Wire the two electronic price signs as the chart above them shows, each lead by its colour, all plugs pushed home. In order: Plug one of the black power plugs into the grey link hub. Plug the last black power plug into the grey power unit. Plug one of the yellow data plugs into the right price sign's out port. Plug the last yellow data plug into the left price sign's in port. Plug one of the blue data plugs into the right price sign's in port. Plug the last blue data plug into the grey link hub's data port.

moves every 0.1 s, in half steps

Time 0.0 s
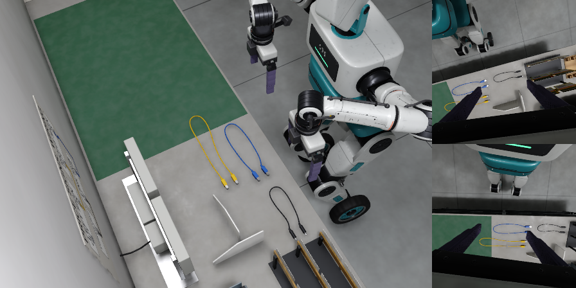C558 R515804501500600498534498406128e511755575 L540804422503600501533500406128e616752418

hold
hold
L502498494502500501500
L505496487502500504500
L512494479503502505500e524508496
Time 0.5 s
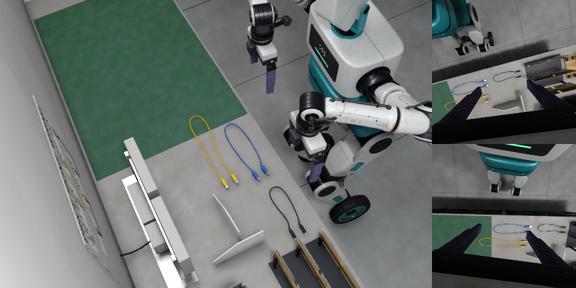C558 R515804501500600498534498406128e511755575 L541804420502600502533501406128e617753417

L518492471505502506500e531508496
L521490463507502511500e536516493
L523492457509506512500e541524489
L527496455510508513500e544530489
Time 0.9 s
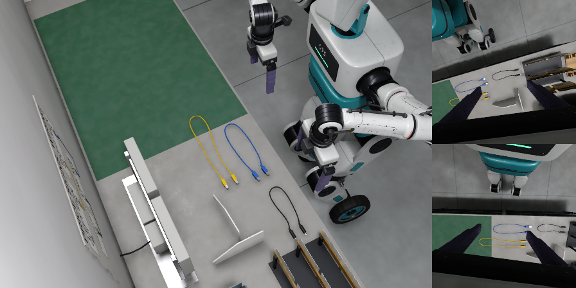C558 R515804501500600498534498406128e511755575 L544802414495600506531508405128e625756416

L530500452510508516500e547536488
L533504452512510517500e547544486
L531510453512514520500e545550484
L526518457513516523500e541556484
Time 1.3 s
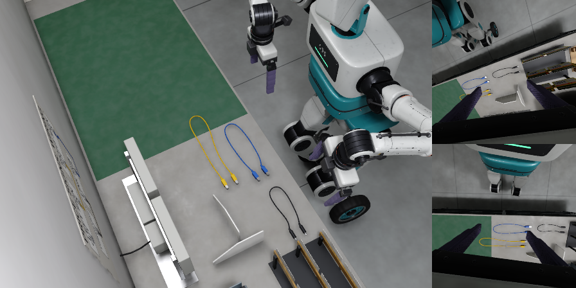C558 R515804501500600498534498406128e511755575 L552803402481596518520522404128e636767412

L521526463514520524500e532564482
L515532468514524524500e522564482
L504536475512528524500e514568483
L494540485510530526500e504568482
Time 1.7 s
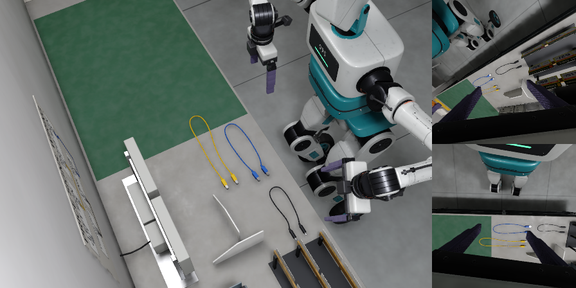C558 R515804501500600498534498406128e511755575 L555809396467588533496534406128e641782408

L483542492509532527500e492566481
L474540500506536528500e478560480
L464536510503538528500e469558478
L456532517502538527500e462554483
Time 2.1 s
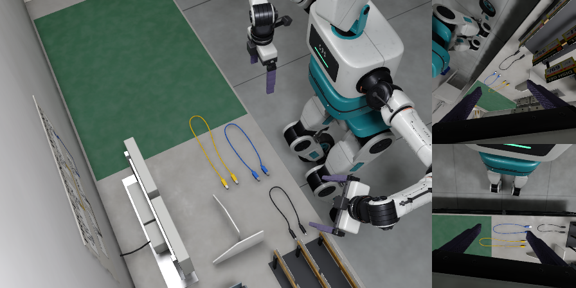C558 R515804501500600498534498406128e511755575 L550816396460579547467536412128e637796404

L452524523499538527500e457546484
Re500500500 L449522526498538526500e453536486
L448514528496536525500e451526487
L446506534495536526500e449516488
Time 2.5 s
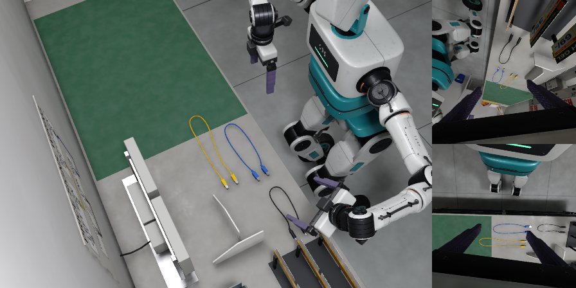C558 R515804501500600498534498406128e511755575 L538821402461570559434523429128e626804401

L450504532493534522500e451508492
L458498528492530519500e454504494
L462496526492526517500e460500496
L467496523493522515500e467494497
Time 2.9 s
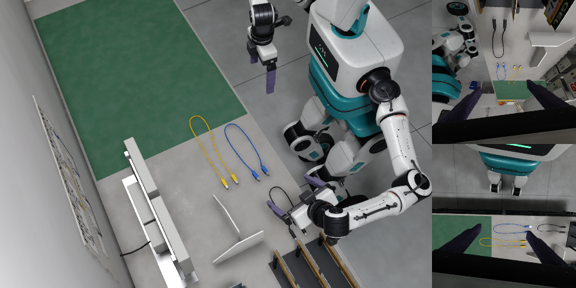C558 R515804501500600498534498406128e511755575 L529821410465568565416508447128e615806399

L474496520494516511500e476494499
L481496515495512509500e478496498
L487496510497510508500e483498499
L494498505e493498499
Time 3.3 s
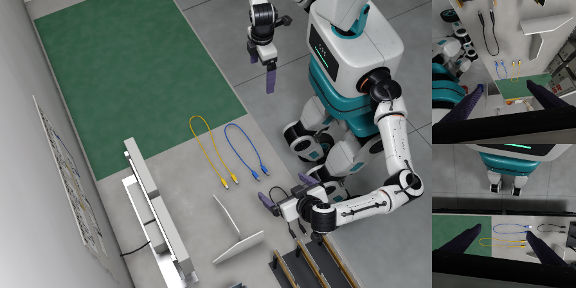C558 R515804501500600498534498406128e511755575 L525820414468568566410500456128e610805399

hold
L500500500500500500500
hold
hold
B502500504
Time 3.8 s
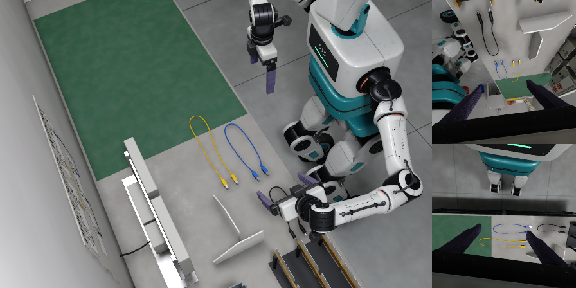C558 R515804501500600498534498406128e511754575 L524820414468568566410500457128e610805399

B508500517
B516500535
L500502497 B524501550
B528502559
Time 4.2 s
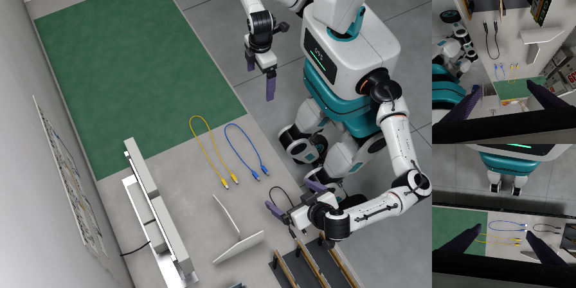C558 R513804490500600498543498410128e502754564 L531820404462568563414499448128e618805398

R500500497 L501500498 B530502562
L501500498 B528501559
B524501551
R502500501 B517501538
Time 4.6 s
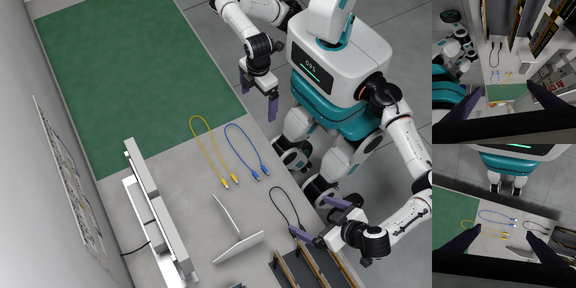C558 R512804471500600498557498418128e487754540 L543820389452568556424500435128e631805398

R502500501 B509501521
L500498503
R499498504 L498498503
hold
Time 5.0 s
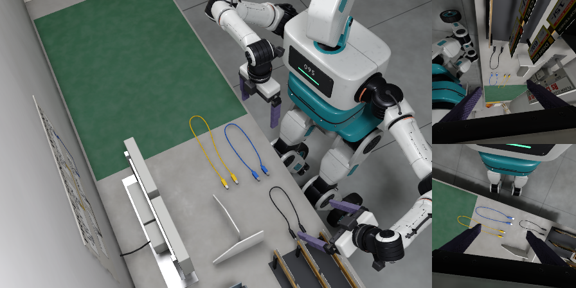C558 R512804465500600498561498421128e485755535 L548820385449568553428500431128e634805398

hold
hold
hold
hold
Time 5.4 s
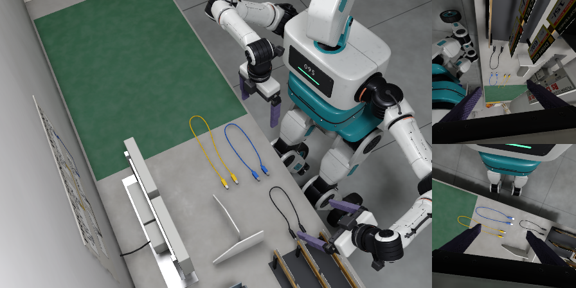C558 R512804465500600498561498421128e485754535 L548820385449568553428500431128e634805398

R505512487498508496495 L498498496500500500460
R512526471497518490487 L495498494500500500460
R514536463498524486500 L495498494500502500460
R516540460497528485480 L497498495
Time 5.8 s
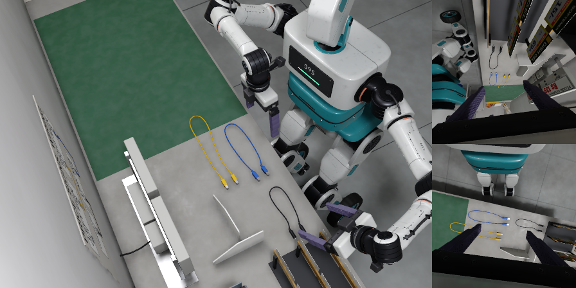C558 R515810459508600496549493413117e485757532 L547820384450568553427500432098e632805397

R519542456497530485500 L498498496498500499460
R520540455495530484493 L500500500498500499460
R517540455495530484500 L500500500500500500467
R517540455495530484493
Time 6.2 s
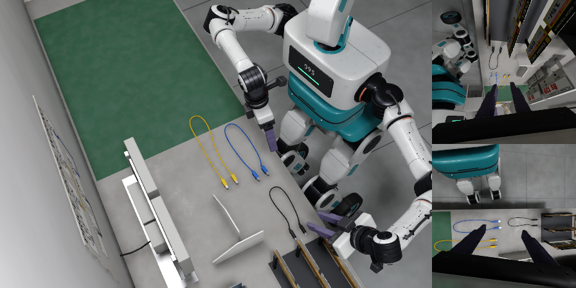C558 R519819449519598490526486404093e483763527 L547819384450568553427500432036e631804397

R517540455495530484500
R516538457495530484493e495520491
R515536458495530484500
R515536458495530484494
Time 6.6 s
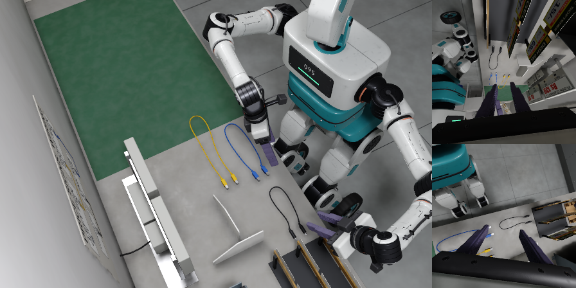C558 R522827441527595483504482402087e482768525 L547819384450568553427500432036e631805397

R515536458495530484500
R516536457495530484493
R515536458497530485500
R514536460497530485493
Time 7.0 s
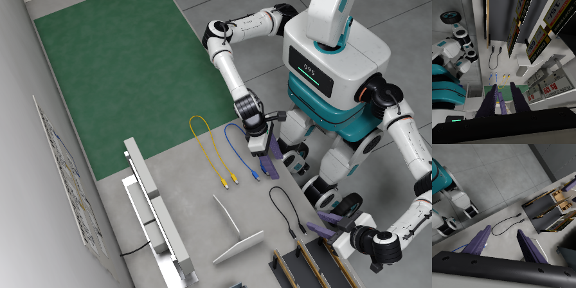C558 R525836431534590473475481405066e481774522 L547819384450568553427500432036e631805397

R512534459495532484500
R513534457495532484493
R513536457495530484500
R513536457495530484493
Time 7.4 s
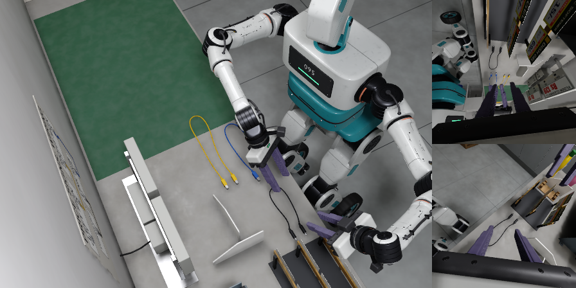C558 R528843423537585463454482413060e480779520 L547819384450568553427500432036e631805397

R513536457495530484500
R512536456494530485493
R512538456494530485500
R513536454495530484493e514508483
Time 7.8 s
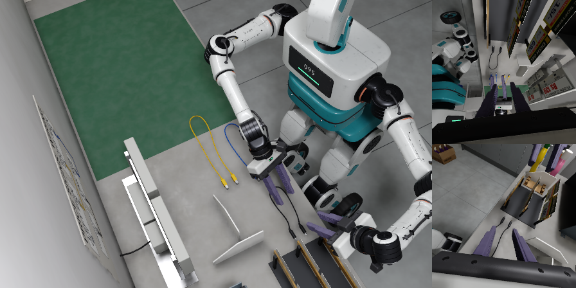C558 R531853412537578450431488429038e482784516 L547819384450568553427500432036e631805397

R513538454495532484500e518508476
R513538454497532485489e521510476
R510536457497528485500
R509532459495524486500
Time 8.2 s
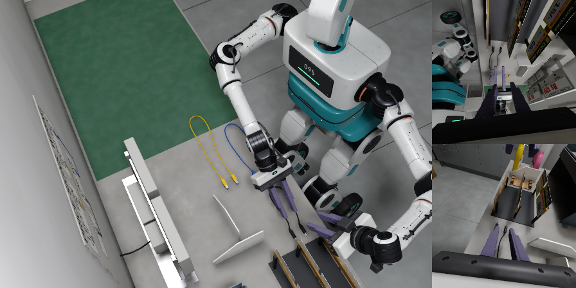C558 R534861402534573440416496447028e486787511 L547819384450568553427500432036e631804397

R507528465496520489500
R507522475498516493500
R503512487
hold
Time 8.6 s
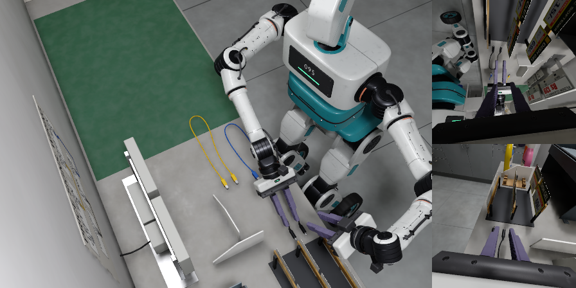C558 R535865398532570436411499455028e490789507 L547819384450568553427500432036e631804397

R500500500500502500500
hold
hold
R501522496500502500500
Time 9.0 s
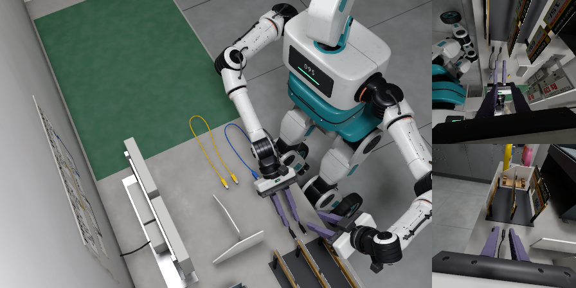C558 R535866397531570436410499456028e491788507 L547819384450568553427500432036e631804397

R504542488499504502500
R507548485
R505546487500504500500
R503538490
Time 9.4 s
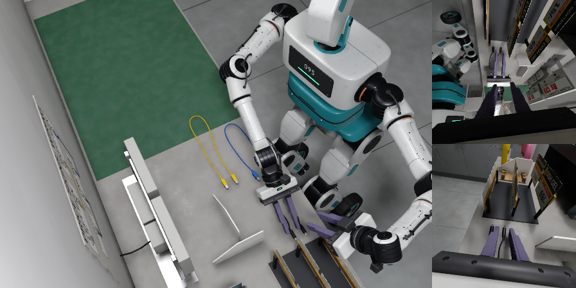C558 R537877395529570435409499458028e494794503 L547819384450568553427500432036e631804397

R503528492
R501514496
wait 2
R500498500500500500472
hold
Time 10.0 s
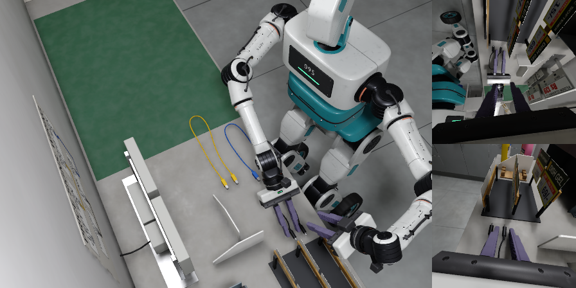C558 R537879394529570435409499458028e495797502 L547819384450568553427500432036e631804397

hold
R500500500
hold
hold
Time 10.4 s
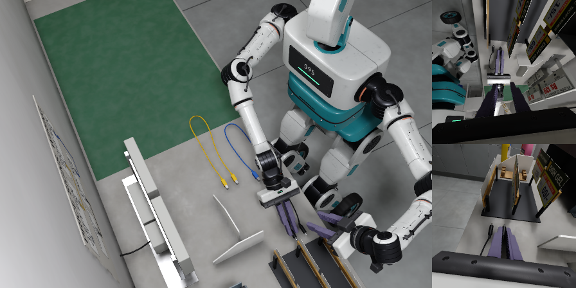C558 R537879394529570435409499458010e495797502 L547819384450568553427500432036e631804397

hold
hold
R500472500498498496500
R500440500497496490500
R500416503497494485500
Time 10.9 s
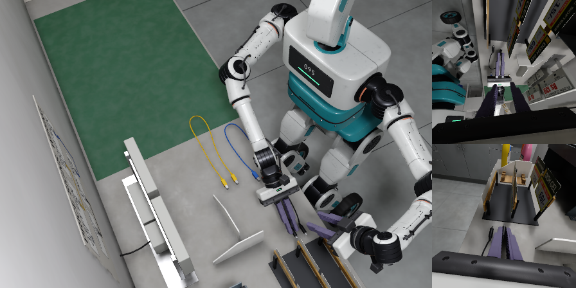C558 R537875394531569434409500458010e493796504 L547819384450568553427500432036e631804397

R505402506496490479500
R507398511495488474500
R510398516496488469500
R514400518495486468500
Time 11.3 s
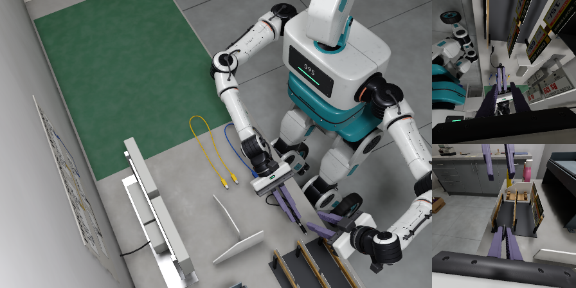C558 R539850396549559436415517450010e484798511 L547819384450568553427500432036e631804397

R515402519493486467500
R515402519494486465500
R514402521494486465500
R512398520493486467500
